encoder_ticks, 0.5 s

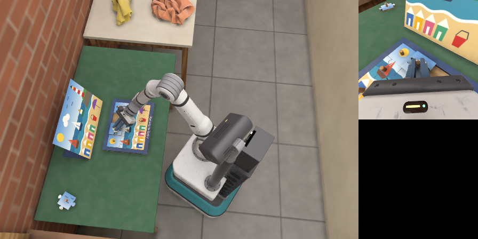R joints -5 30 125 -87 -49 -149, 541 212 43, 25 77 -58, 95 -30 2, 10. Torso joints 349. Base. Camera -77 502 1560, 21 -33 -92, -82 -57 1
1988,2385,3465,1058,1496,354,10,349,0,0,2048

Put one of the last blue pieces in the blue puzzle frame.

1988,2404,3464,1074,1495,330,0,349,0,0,2048
